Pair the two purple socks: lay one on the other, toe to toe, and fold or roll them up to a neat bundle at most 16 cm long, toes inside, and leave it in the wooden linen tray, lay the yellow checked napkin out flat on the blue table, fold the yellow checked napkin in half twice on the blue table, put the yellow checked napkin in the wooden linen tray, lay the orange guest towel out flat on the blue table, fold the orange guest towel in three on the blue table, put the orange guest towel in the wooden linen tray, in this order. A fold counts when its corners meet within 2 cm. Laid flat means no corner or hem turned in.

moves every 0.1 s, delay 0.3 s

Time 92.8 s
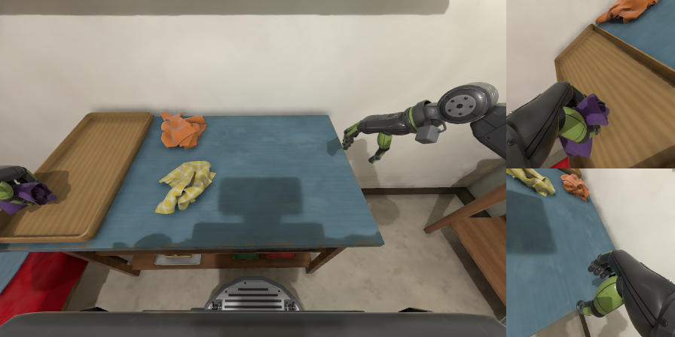C551 R580594341500600500429500571060t515509624i521584625m504584625r487585622l472586609e634557261 L351616315500600500497500400012t513474624i521446626m503448626r487450623l472451610e372548223 E500551

L498513499500498500500
L499507499
hold
hold
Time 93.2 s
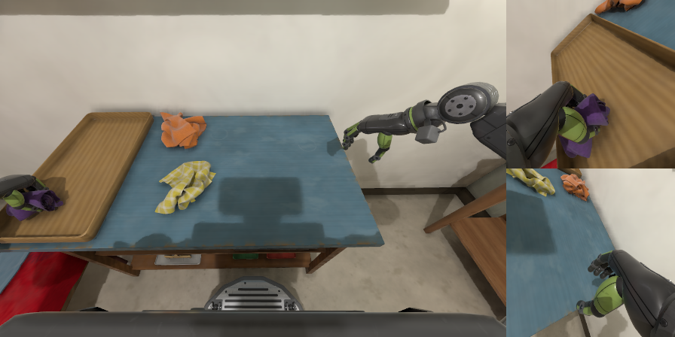C551 R580594341500600500429500571060t515509624i521584625m504584625r487585622l472586609e634557261 L349623315500600500500500400012t513474624i521446626m503448626r487450623l472451610e371548225 E500551

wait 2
R501500501 L502499500
L502499501
hold
L501499500
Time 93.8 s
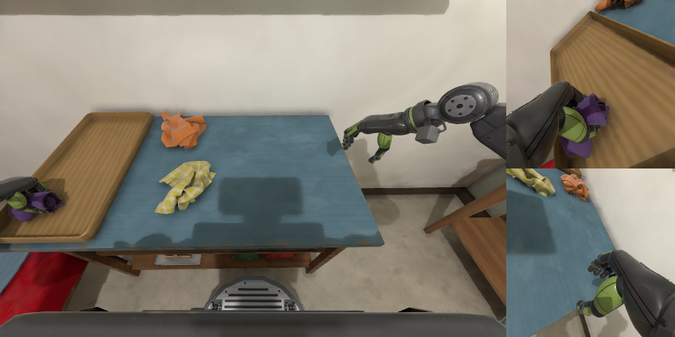C551 R580594342500600500429500571060t515509624i521584625m504584625r487585622l472586609e634557261 L349624315500600500500500400012t513474624i521446626m503448626r487450623l472451610e371548225 E500551

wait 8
L500500500t503480496m501506497r500503498
L500501500t503485497i500503498m501500498r500497499l499495500
Lt502494499i500492500m501490499r500491500l499486500
Lt502498500i500488500m501489500r500488500l500483500
